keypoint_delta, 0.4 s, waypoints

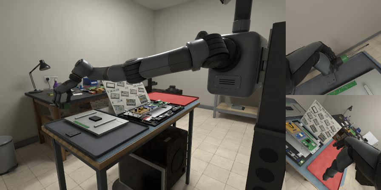R 336 24 1224, 0 100 0, -89 0 46, 96, tips 17 -13 122, 29 106 123, 6 107 125, -18 107 121. L -426 216 788, -15 98 12, 64 0 77, 25, tips 17 -26 123, 25 -67 125, 6 -68 125, -14 -62 121. Base. Camera 370, 0 22 98, 100 1 0

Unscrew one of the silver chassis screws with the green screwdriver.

R499463500t500500500 L500462500491501488510501511t504464485i498522492m500513495r500505498 B500500500
